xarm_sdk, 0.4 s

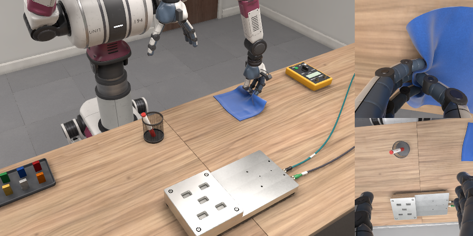R 454 79 409, 0 0 -100, 0 100 0, 126, tips 0 -75 145, 23 74 147, 0 74 147, -23 74 147. L 401 521 48, 0 12 -99, -3 -99 -12, 2, tips 0 12 145, 23 6 144, 0 -8 148, -23 6 143. Camera 1339 -414 920, -68 39 -62, 51 86 -1
right.set_servo_cartesian([453.9, 79.4, 409.4, -180.0, 0.0, 180.0])
right.set_gripper_position(850)
right.move_thumb(0.0, -75.3, 145.1)
right.move_index(23.0, 73.6, 146.7)
right.move_middle(0.0, 73.6, 146.7)
right.move_ring(-23.0, 73.6, 146.7)
left.set_servo_cartesian([401.3, 520.8, 48.5, -173.0, 0.0, -1.7])
left.set_gripper_position(15)
left.move_thumb(0.0, 12.0, 144.6)
left.move_index(23.0, 6.1, 143.8)
left.move_middle(0.0, -8.0, 147.8)
left.move_ring(-23.0, 6.0, 143.3)

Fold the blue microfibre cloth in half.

right.set_servo_cartesian([453.4, 79.6, 409.6, -180.0, 0.0, 180.0])
left.set_servo_cartesian([401.2, 506.8, 67.4, -168.0, 0.1, -1.7])
left.set_gripper_position(0)
left.move_thumb(0.0, -3.2, 137.4)
left.move_index(23.0, 8.2, 142.6)
left.move_middle(0.0, 5.2, 142.6)
left.move_ring(-23.0, 7.3, 142.6)
